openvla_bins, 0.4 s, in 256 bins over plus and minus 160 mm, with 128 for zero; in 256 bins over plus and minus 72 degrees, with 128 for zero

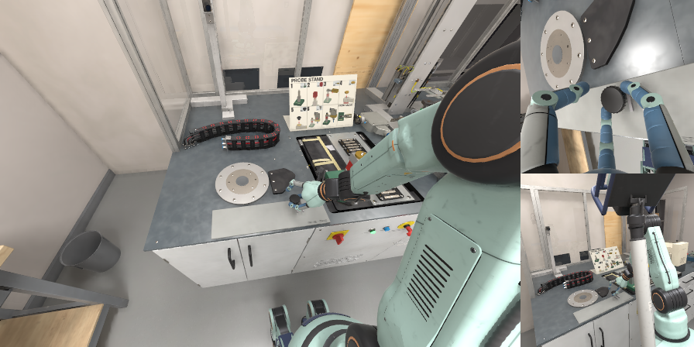R 134 94 679, -46 23 86, 58 81 9, 49, tips 0 -38 147, 29 15 153, -24 12 153. Base. Camera 1497, 0 -67 -74

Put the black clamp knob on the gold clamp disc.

170 81 103 128 128 128 61 128 128 128 128 127 129 128 128 128 128 128 128
